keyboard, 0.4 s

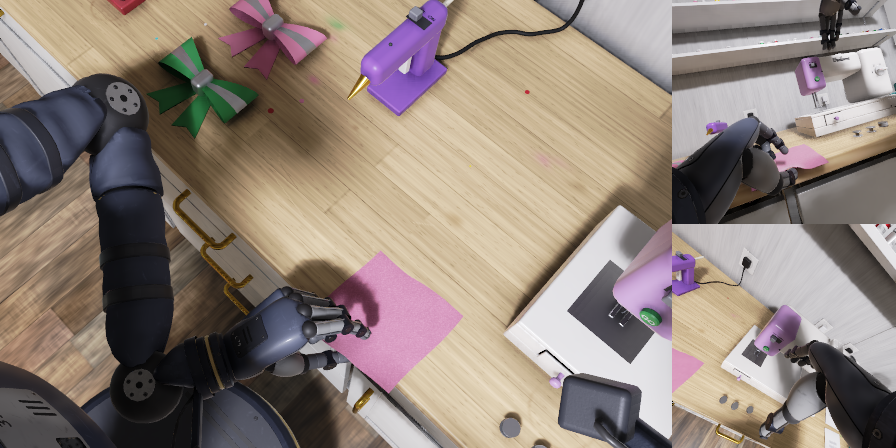R 230 424 24, 0 100 0, 70 0 72, 96, tips 15 -12 123, 21 106 124, 4 106 125, -13 107 122, -28 104 102. L 22 677 128, 81 58 6, -48 72 -51, 13, tips 15 -26 125, 15 -65 125, 6 -43 74, -10 -40 66, -22 -39 60. Camera 696, 1 93 37, 100 -1 0

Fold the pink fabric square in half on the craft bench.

L> a5 f7 s4 x11 thumb 0 -1 0 index 1 6 0 ring 0 0 1 little 1 0 0
